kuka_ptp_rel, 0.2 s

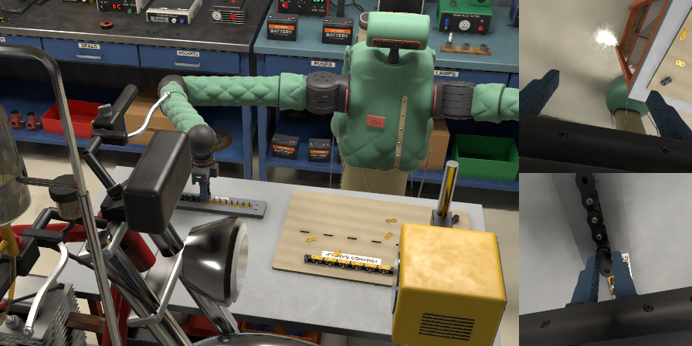R joints 89 88 -76 115 -84 102 -58, 581 -584 53, 0 0 -100, -100 6 0, 17. L joints 115 65 -83 106 110 -115 45, 647 425 279, 0 0 -100, 0 -100 0, 110. Torso joints 479. Base. Camera 2142 -201 1342, -79 -11 -60, -12 99 -1

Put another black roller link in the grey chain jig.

R: PTP_REL {A1 -0.12, A2 -0.01, A3 -0.06, A4 -0.02, A5 -0.09, A6 -0.15, A7 -0.03}
R: GRIP(0.4)
